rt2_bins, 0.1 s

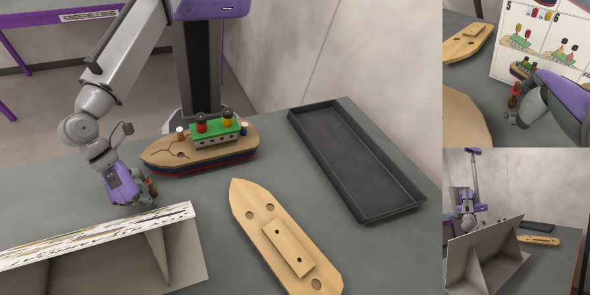R 796 -208 20, -18 42 -89, 98 14 -13, 21, tips 16 18 122, 15 74 123, 7 34 79, -8 30 72, -18 31 64. Base. Camera 1102 -80 574, -61 11 -79, 17 99 1

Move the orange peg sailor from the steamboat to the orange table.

0 128 128 132 128 128 128 200 128 128 128 128 128 128 128 128 130 128 128 128 128 128 128 128 128 128
